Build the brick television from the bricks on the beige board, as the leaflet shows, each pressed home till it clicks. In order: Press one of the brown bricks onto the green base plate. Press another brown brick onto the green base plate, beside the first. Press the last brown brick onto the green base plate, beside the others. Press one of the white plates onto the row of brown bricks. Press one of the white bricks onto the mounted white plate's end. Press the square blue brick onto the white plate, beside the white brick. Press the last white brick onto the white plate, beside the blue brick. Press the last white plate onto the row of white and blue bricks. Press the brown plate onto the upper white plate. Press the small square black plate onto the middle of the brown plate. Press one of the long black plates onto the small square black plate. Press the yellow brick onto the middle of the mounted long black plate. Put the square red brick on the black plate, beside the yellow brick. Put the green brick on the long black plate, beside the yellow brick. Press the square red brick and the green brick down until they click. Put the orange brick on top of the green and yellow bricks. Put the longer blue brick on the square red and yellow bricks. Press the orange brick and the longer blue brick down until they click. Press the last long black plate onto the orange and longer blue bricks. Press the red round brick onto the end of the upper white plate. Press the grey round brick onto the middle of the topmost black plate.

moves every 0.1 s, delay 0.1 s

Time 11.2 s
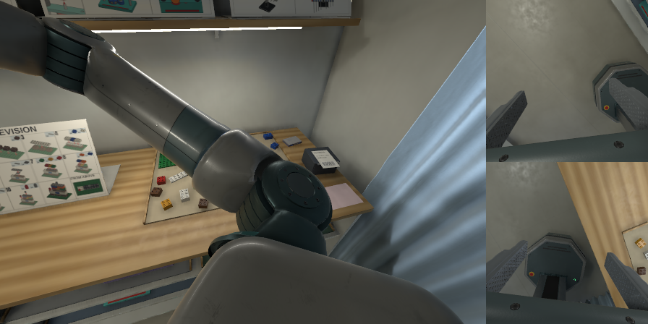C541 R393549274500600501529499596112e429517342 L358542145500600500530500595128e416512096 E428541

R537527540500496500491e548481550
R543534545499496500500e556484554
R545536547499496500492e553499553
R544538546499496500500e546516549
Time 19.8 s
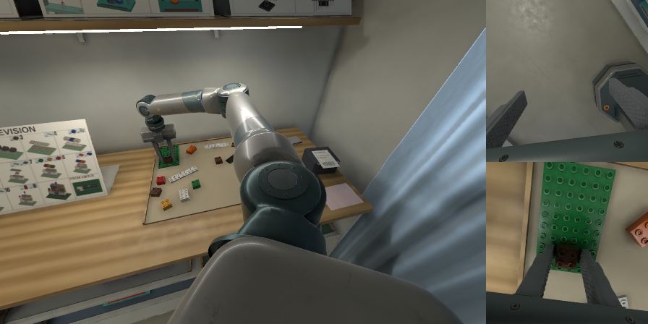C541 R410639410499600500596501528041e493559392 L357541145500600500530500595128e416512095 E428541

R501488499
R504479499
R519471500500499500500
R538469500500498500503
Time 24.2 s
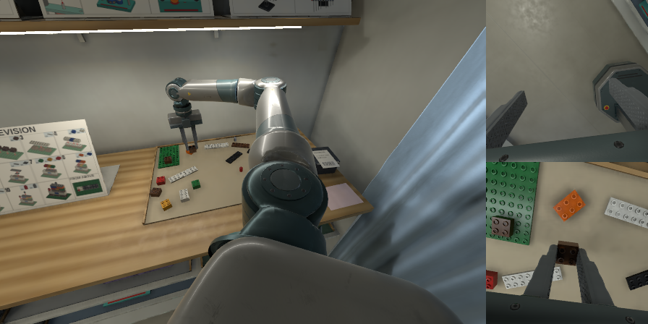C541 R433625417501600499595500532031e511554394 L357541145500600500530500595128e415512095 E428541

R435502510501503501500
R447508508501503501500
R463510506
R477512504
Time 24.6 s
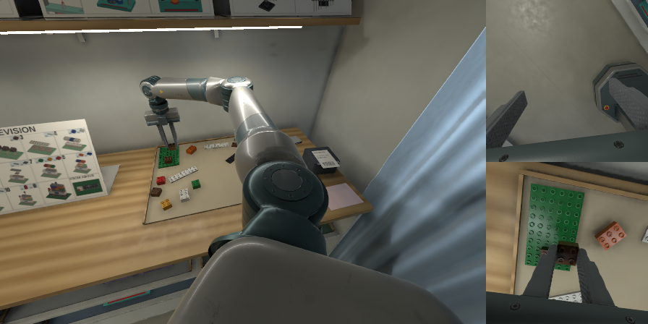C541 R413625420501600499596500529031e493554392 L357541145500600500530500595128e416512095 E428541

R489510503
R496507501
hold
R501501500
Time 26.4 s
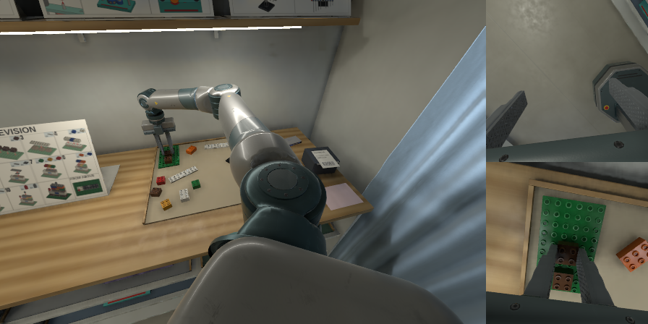C541 R406637421499600500596501528030e485559391 L357541145500600500530500595128e415512096 E428541

hold
hold
R502503500500500500500
R501500500500500500515
R501499500500500500511
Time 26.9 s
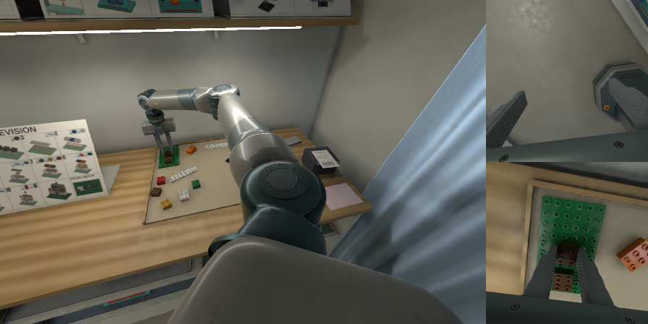C541 R406637422500600500596501528030e485559391 L357541145500600500530500595128e415512096 E428541

hold
hold
R501495498
R501487497
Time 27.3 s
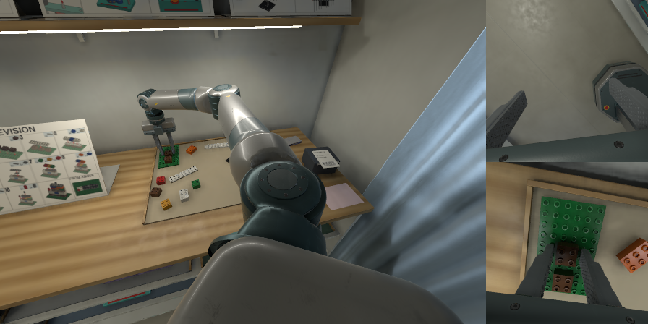C541 R407637421500600500596500528041e486559390 L358541145500600500530500595128e415512095 E428541

R501477492500501500500
R503471472500505500500e511485504
R506472449500509500504
R508481431500511500500
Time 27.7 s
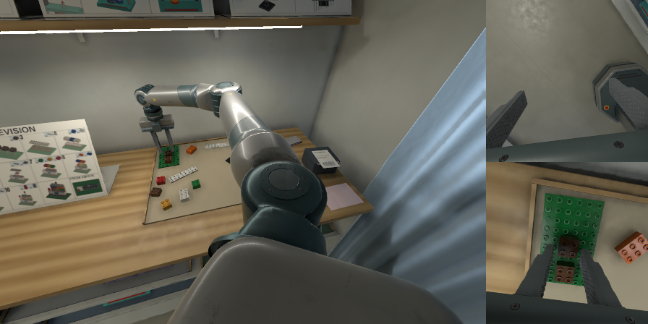C541 R407630416499600500597501525041e490555391 L358541145500600500530500595128e416512095 E428541

R509489424500513499500
R508498422500513499500
R508503421499513499500
R508508421499513500500
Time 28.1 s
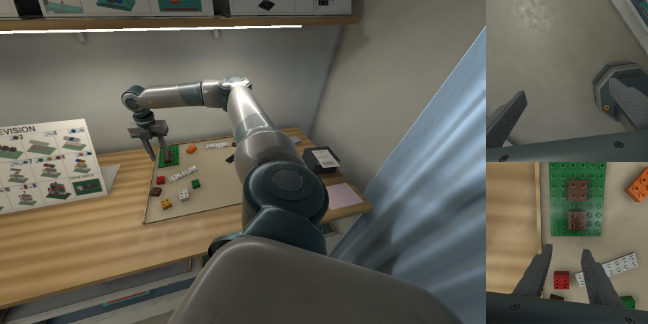C541 R409626391500600501599500510045e495554392 L357541145500600500530500595128e415512096 E428541

R508512424499513500500e493503499
R507515437499510500500e489503498
R506517454498507500500
R503512475498504500500
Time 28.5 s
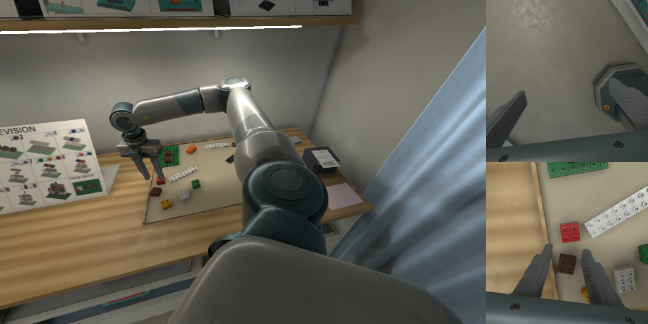C541 R412631367500600502600500496045e492555392 L357541145500600500530500595128e415512096 E428541

R502507489
R501501497
hold
hold
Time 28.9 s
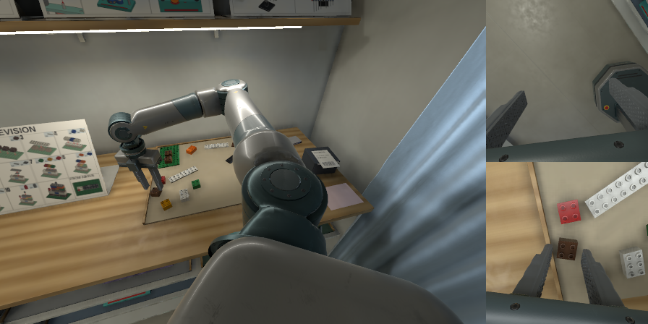C541 R412634362500600500600500494045e492556392 L357541145500600500530500595128e415512095 E428541

R501508500
R501515500
R501517499
R501513499
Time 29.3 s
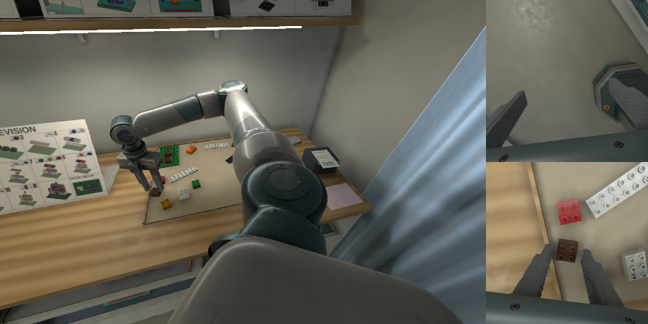C541 R412638362500600500600500494045e492558392 L357541145500600500530500595128e415512096 E428541

hold
R501503500500500500460
R500502500500500500460
R500502500500500500461
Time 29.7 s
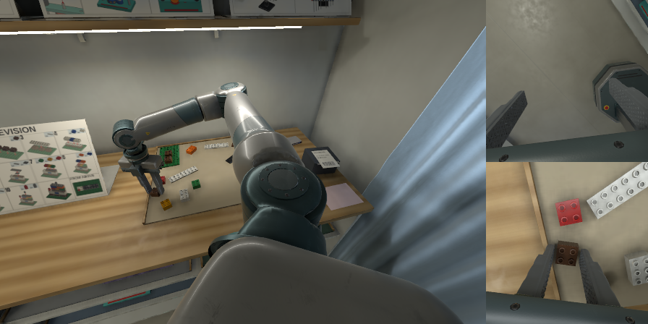C541 R412640362500600500600500494030e491558392 L357541145500600500530500595128e415512096 E428541

hold
R501502500
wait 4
R500491502
R500480506500499500500
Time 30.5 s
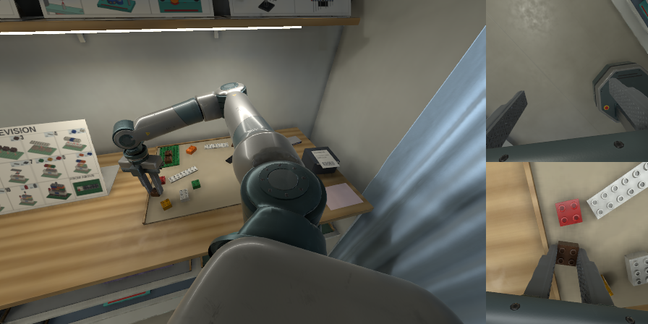C541 R412640362500600500600500494030e491559392 L357541145500600500530500595128e415512096 E428541

R497468523500497500500
R496464541500494500500
R494467558500492500500
R493475565500491500500
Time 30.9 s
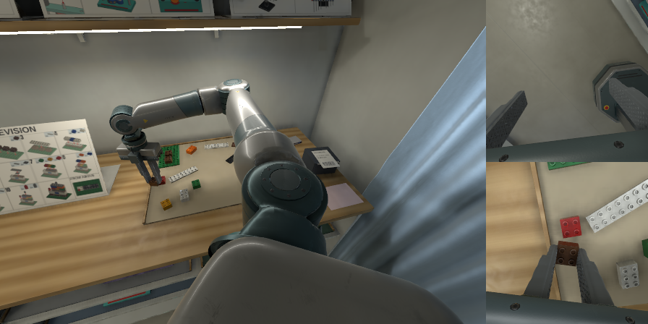C541 R411628374500600499600500500030e494555392 L358541145500600500530500595128e415512096 E428541

R492483569501490500500e497492499 Le497500502
R491489570501490500500
R491493572502490500500
R492496572502490500500
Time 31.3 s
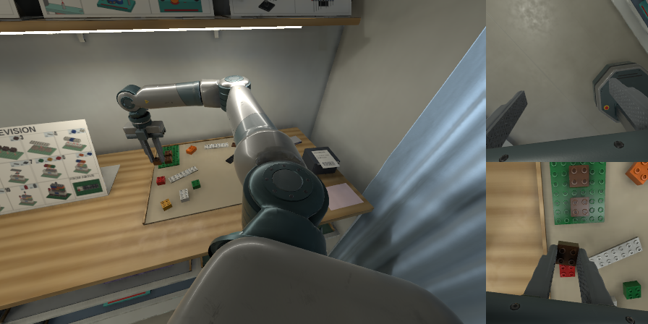C541 R407624398500600499599500511030e492553392 L357541145500600500530500595128e415513095 E428541

R492501572502490501500
R492504569501490501500
R493509561502491501500
R494511550502493500500
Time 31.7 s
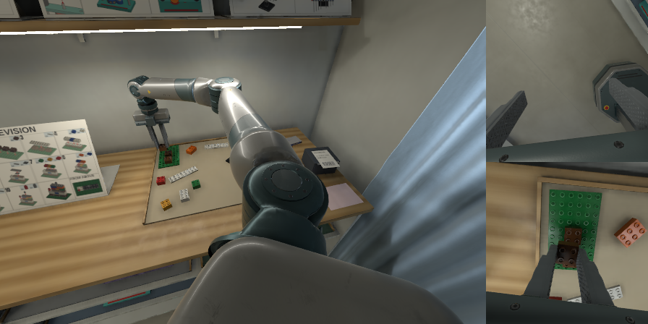C541 R404625422500600498597501523030e483554390 L358541145500600500530500595128e415513095 E428541

R496513535502495500500
R497512523502497500500
R499510512502498500500
R500507505
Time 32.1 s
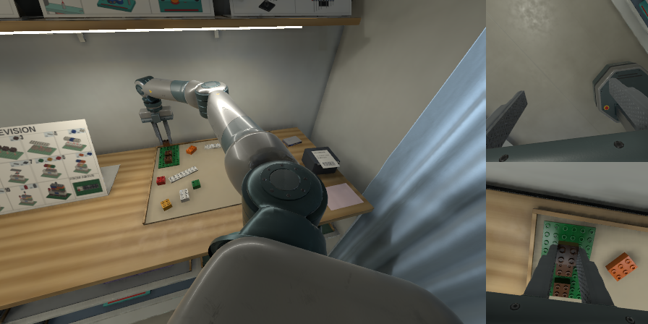C541 R403629432500600500596500528030e476557387 L358541145500600500530500595128e415513095 E428541

R501504501
hold
hold
hold
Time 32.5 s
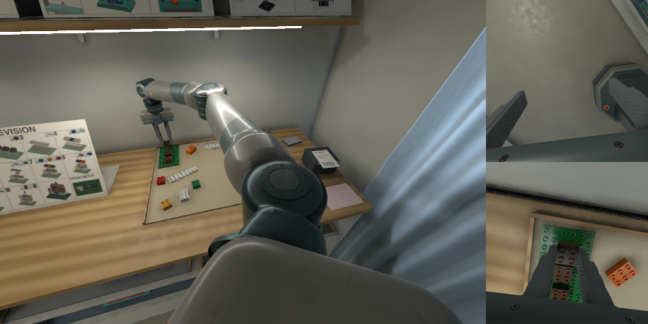C541 R403631433500600500596500528030e475557387 L358541145500600500530500595128e415513095 E428541

hold
hold
hold
R501499498
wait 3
R501505500499500501500
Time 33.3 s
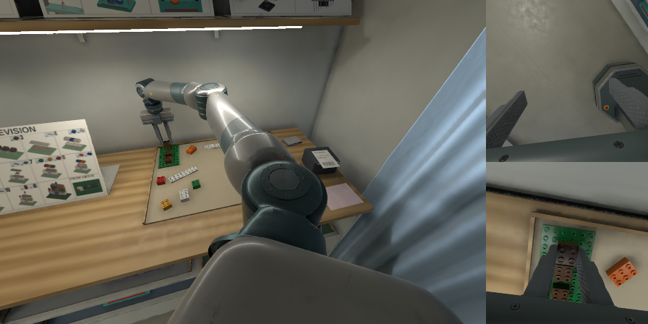C541 R403631432500600500596500528030e476557387 L358541145500600500530500595128e415513095 E428541

R501512500
R501516500
R501514500
R501511499
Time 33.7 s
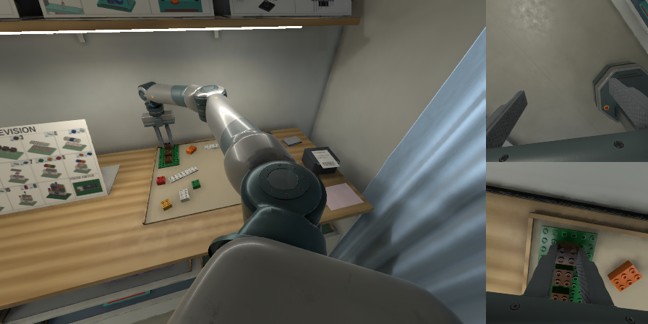C541 R403635432500600499596501528030e475560387 L358541145500600500530500595128e415513095 E428541

R501508499
R502509499
R503511500500500499500
R503511500
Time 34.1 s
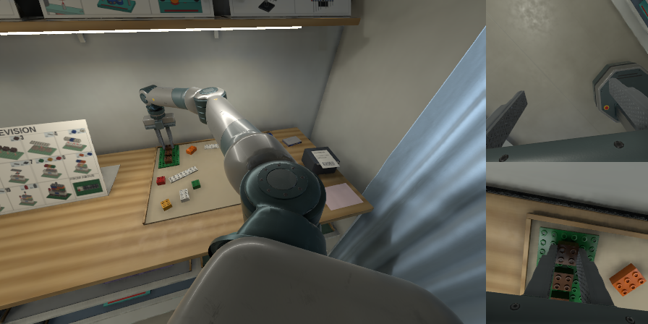C541 R403638433499600500596501528030e475561387 L358541145500600500530500595128e415513096 E428541

hold
hold
hold
R502504500
R501500499500500500514
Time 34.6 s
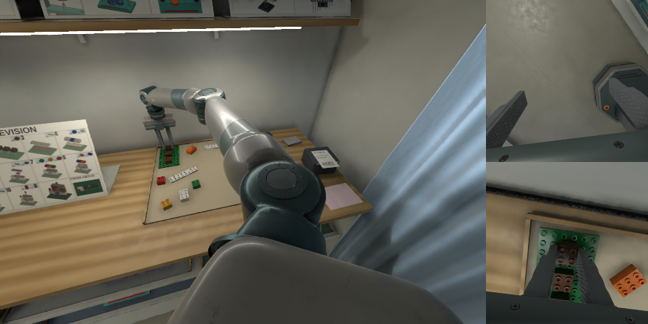C541 R403638433500600500596500528030e474561387 L357541145500600500530500595128e415513096 E428541

R501499499500500500511
hold
hold
R502495499
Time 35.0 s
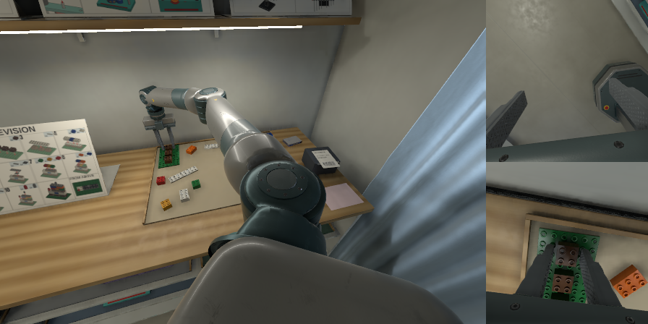C541 R403638432500600500596500528041e475561386 L358541145500600500530500595128e415512095 E428541

R502486498500501500500
R504477495500503500500
R512473483500513500500
R521475469500523500500e540484514
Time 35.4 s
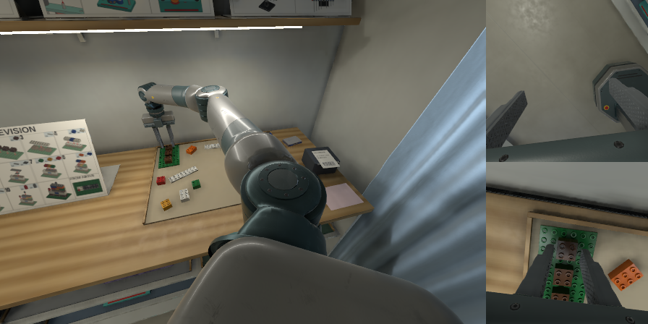C541 R404632431500600500597500523041e479558388 L358541145500600500530500595128e416513095 E428541

R530482457500533500504
R536490449499539500500
R539499444499542500500
R539505443499544500500
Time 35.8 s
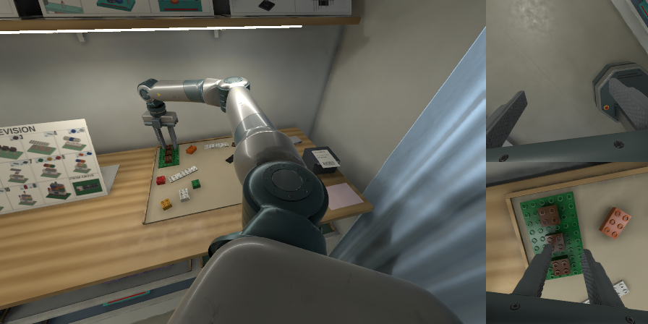C541 R415627415500600501598501481045e498554393 L358541145500600500530500595128e415512096 E428541

R539510442499544500500
R539514442498545500500
R535518448498540500500
R528520459498531500500
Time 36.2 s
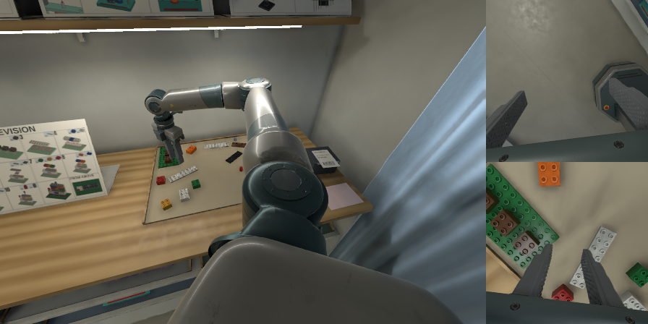C541 R427631398500600502579501439045e510555394 L357541145500600500530500595128e415512096 E428541

R518516473498520500500
R509510486
hold
hold
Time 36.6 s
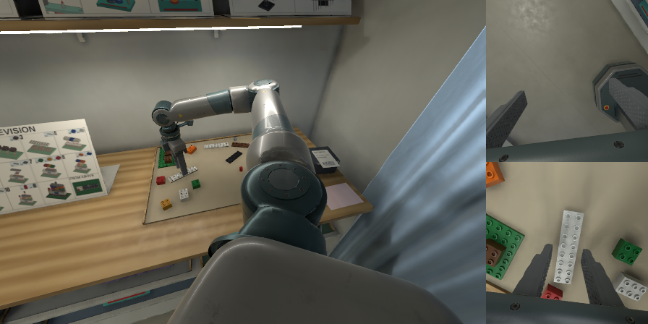C541 R432636389500600500563501422045e517556394 L357541145500600500530500595128e415512096 E428541

hold
R501505499
R501510499
R501513499
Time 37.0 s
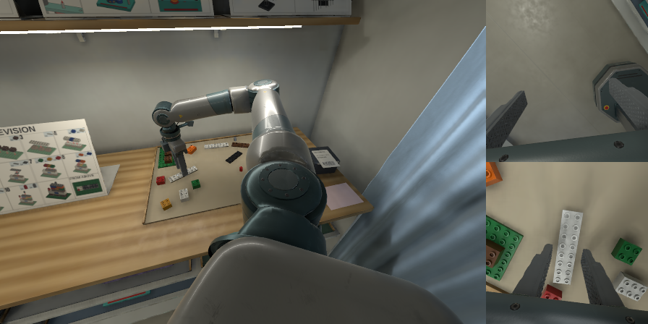C541 R432637389500600500563500422045e517557394 L357541145500600500530500595128e415512096 E428541

R500510500
R500506500
hold
R501501499
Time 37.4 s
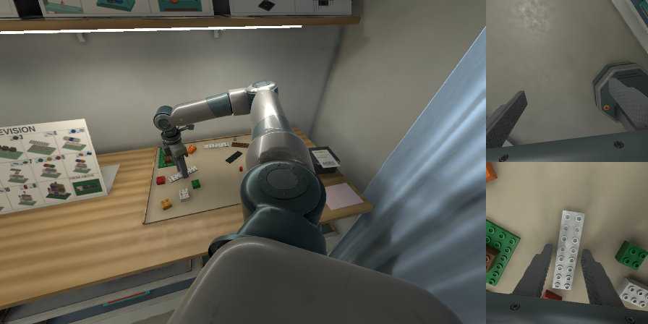C541 R432641389500600500563500422045e516558394 L357541145500600500530500595128e415512096 E428541

hold
R501499499500500500460
R501499500500500500460
R501499499500500500469
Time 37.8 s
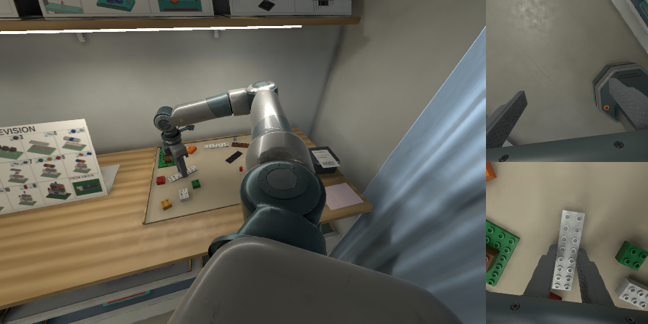C541 R432641389500600500563500422031e516558394 L357541145500600500530500595128e415512096 E428541

hold
R501500499
R501501500
hold
R501501500
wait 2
R500490501500499500500
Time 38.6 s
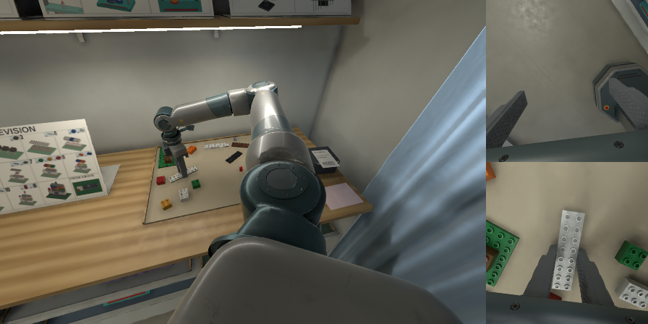C541 R432641389500600500563500422031e516558394 L357541145500600500530500595128e415512096 E428541

R498479503500496500500
R490467513500486500500e491490501
R482463524501475500500
R474468533501466500500
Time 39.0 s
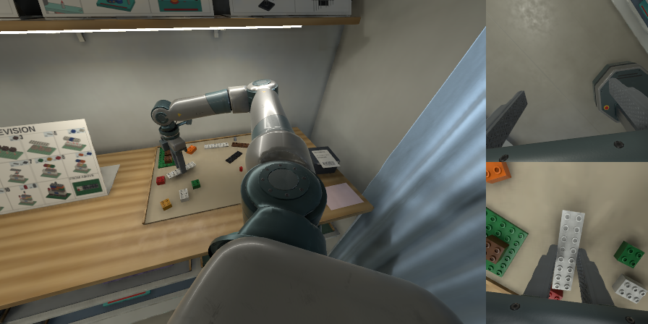C541 R430634391500600499570500429031e516557394 L357541145500600500530500595128e415512096 E428541

R471478535501462500500
R470487537501461500500
R471493537501461500500
R471498537501461500500
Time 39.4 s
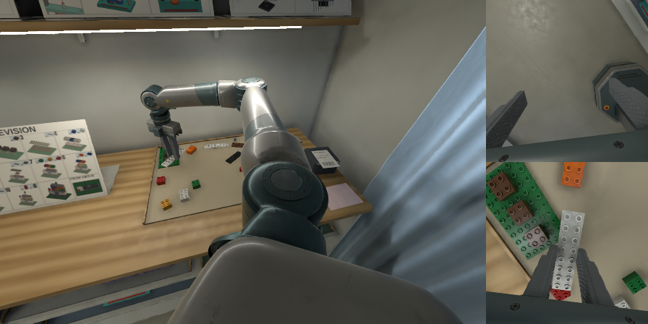C541 R419627405500600499596500472031e503555393 L357541145500600500530500595128e415513095 E428541

R471502536501461501500
R474505532501465501500
R479507527501471501500
R485508520501479501500
